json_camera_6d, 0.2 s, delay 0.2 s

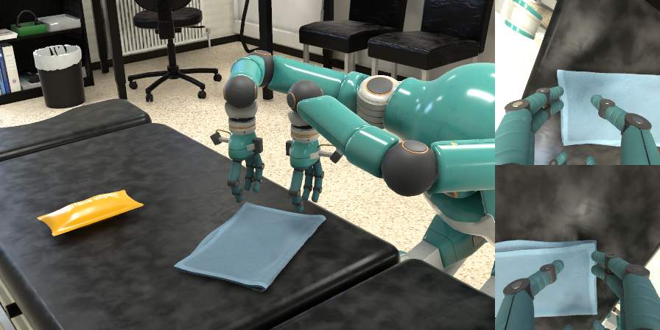R -4 58 1424, 4 91 40, 47 -38 80, 40, tips 0 -29 145, 12 28 147, -12 28 147. L 126 77 1361, 4 91 41, -48 37 -79, 40, tips 0 29 145, 12 -28 146, -12 -28 146. Camera 693, -4 -91 -40
{"right": {"position": [-0.004, 0.058, 1.424], "rotation": [-0.883, -0.152, 0.444, 0.467, -0.376, 0.801], "gripper": 0.040, "thumb": [0.000, -0.029, 0.145], "index": [0.012, 0.028, 0.147], "middle": [-0.012, 0.028, 0.147]}, "left": {"position": [0.126, 0.077, 1.361], "rotation": [0.875, 0.168, -0.454, -0.483, 0.373, -0.793], "gripper": 0.040, "thumb": [0.000, 0.029, 0.145], "index": [0.012, -0.028, 0.146], "middle": [-0.012, -0.028, 0.146]}}

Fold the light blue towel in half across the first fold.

{"right": {"position": [-0.004, 0.058, 1.425], "rotation": [-0.890, -0.147, 0.431, 0.454, -0.378, 0.807], "gripper": 0.040, "thumb": [0.000, -0.030, 0.145], "index": [0.012, 0.028, 0.147], "middle": [-0.012, 0.029, 0.147]}, "left": {"position": [0.129, 0.076, 1.363], "rotation": [0.883, 0.152, -0.445, -0.468, 0.383, -0.797], "gripper": 0.040, "thumb": [0.000, 0.030, 0.145], "index": [0.012, -0.028, 0.147], "middle": [-0.012, -0.028, 0.147]}}
